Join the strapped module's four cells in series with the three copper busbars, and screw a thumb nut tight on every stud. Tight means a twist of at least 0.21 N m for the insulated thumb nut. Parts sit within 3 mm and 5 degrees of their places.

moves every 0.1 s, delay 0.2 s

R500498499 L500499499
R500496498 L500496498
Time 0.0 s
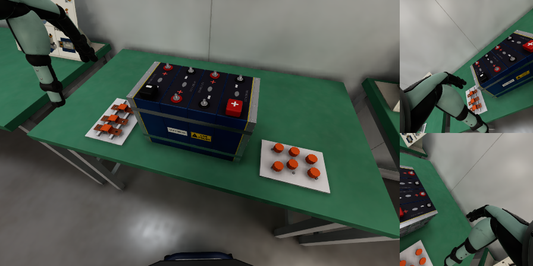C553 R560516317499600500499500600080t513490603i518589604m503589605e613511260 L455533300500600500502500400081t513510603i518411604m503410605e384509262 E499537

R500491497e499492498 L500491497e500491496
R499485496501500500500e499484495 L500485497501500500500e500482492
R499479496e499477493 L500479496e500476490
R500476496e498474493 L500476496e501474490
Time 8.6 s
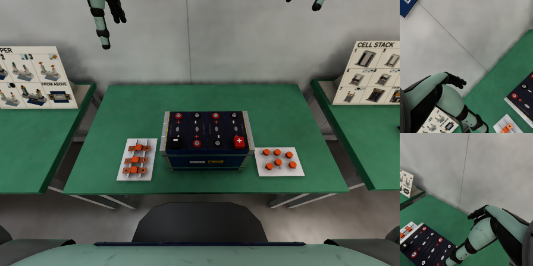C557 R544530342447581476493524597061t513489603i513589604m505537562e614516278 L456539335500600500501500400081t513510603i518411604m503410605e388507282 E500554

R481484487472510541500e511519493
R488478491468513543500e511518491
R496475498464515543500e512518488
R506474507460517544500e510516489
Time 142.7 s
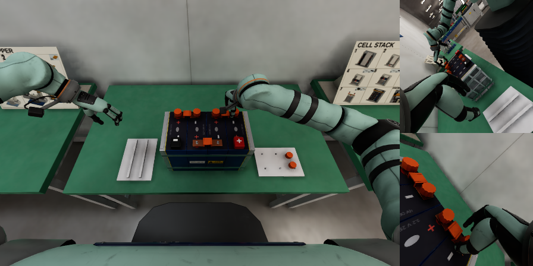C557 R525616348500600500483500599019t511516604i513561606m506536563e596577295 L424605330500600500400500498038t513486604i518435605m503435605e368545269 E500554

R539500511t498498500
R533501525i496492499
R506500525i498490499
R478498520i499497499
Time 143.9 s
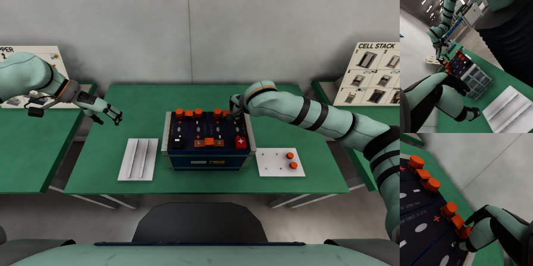C557 R531617344500600500483500599021t514519604i513568606m506536563e602578291 L424606330501600500400501498038t513486604i518435605m503435605e370545269 E500554

R504498525i500489499
R479498521i500499500
R464498506
R460498489i500503500
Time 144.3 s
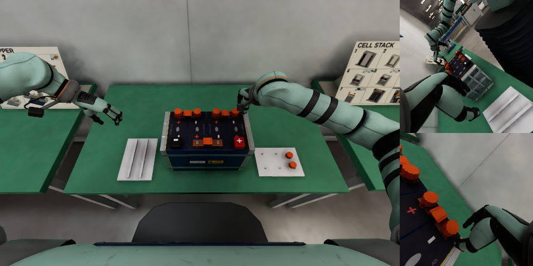C557 R535617354499600499483500599016t513518604i513558605m506536563e603575290 L424605330500600500400500498038t513486604i518435605m503435605e368545270 E500554

R472498475t513507501
R491498469t521514502
R518498477t508507500
R537498490t502501500i500498500
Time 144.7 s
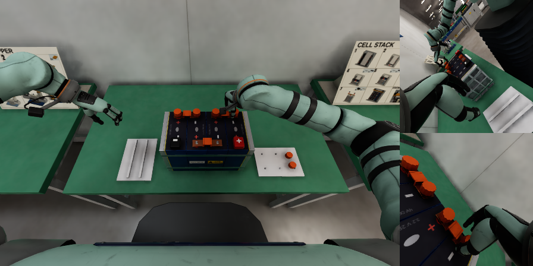C557 R524617350500600500483500598023t507513604i513560605m506536563e595578295 L424605330500600500400500498038t513486604i518435605m503435605e368545269 E500554

R538499507t499499500i500491500
R531500522i498487499
R506499525i498488499
R480498522t499499500i499498500e476500521
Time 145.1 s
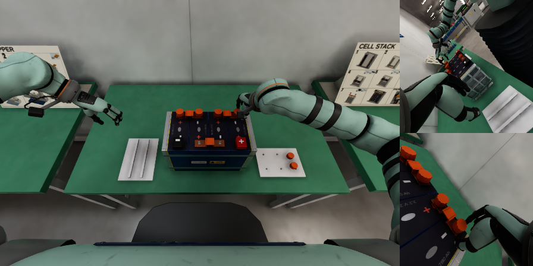C557 R538617348500600500483500598019t514519604i513564606m506536563e607576288 L425606330500600500400500498038t513486604i518435605m503435605e370545269 E500554

R463498506i499501500
R460498488i500502500
R473498473t512505501
R490497466t523506503
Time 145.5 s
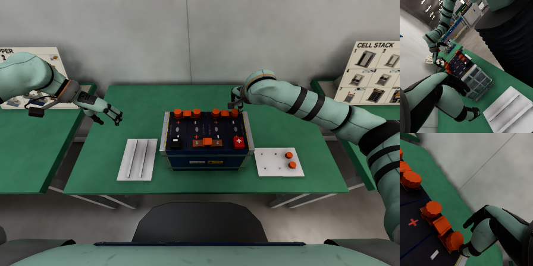C557 R529617354501600500483501599021t495514602i512559605m506536563e598576294 L424605330500600500400500498038t513486604i518435605m503435605e368545269 E500554

R516497477t514507501
R535498492499499500500t503502500
R537498512499492500500
R533498527500487499500t498499500i496488499
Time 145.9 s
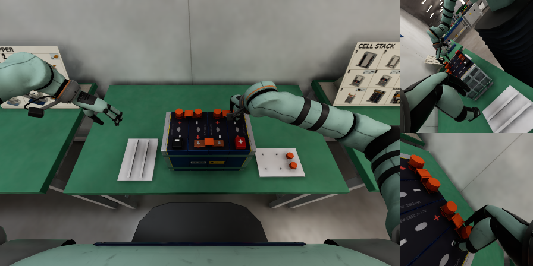C557 R531617344499600500482500598020t514519604i514568606m506536563e603577291 L424606330501600500400501498038t513486604i518435605m503435605e370545269 E500554

R506499524500484501500i498487499
R477499513500482501500i499497500
R470499495501482500500i500501500
R479499482501482500500
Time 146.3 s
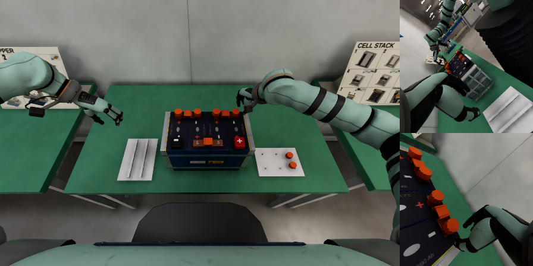C557 R535617353499600499462501592016t513519604i513558605m506536563e605573289 L424605330500600500400500498038t513486604i518435605m503435605e368545270 E500554

R494499484500482500500t506503500
R506499493500483500500t509505500i500501500
R508499499500490501500t505504500
R505499500500497501500t501501500
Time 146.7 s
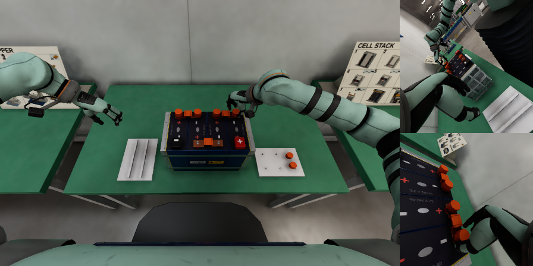C557 R531617349500600500438501578019t512517604i513560605m506536563e606573290 L424606330500600500400500498038t513486604i518435605m503435605e369545269 E500554

Rt499500500
Rt498499500
Rt499502500i500497500
R500499499t499504500i500495500
